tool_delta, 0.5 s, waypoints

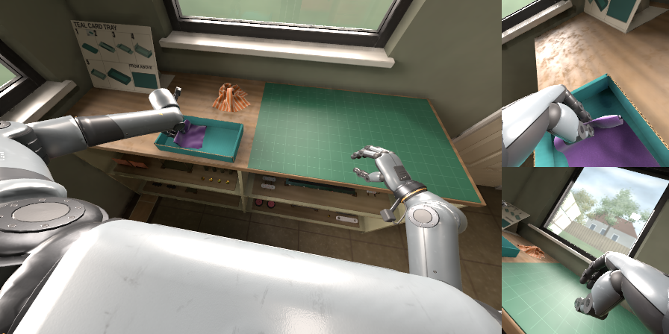R 341 457 276, -23 78 58, -8 -61 79, 27, tips 17 25 123, 25 68 125, 6 68 124, -15 69 121. L -325 583 524, 31 94 16, 95 -29 -16, 0, tips 16 -34 125, 24 -50 125, 6 -50 125, -13 -48 121. Base. Head 10 60. Camera 1418, 0 87 50, 100 0 0

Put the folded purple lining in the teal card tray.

R500500500500500500501t500500500i500500500m500500500r500500500 L500491502497501500501t502483495i499510496m500505497r500500500 B500500500 E499500
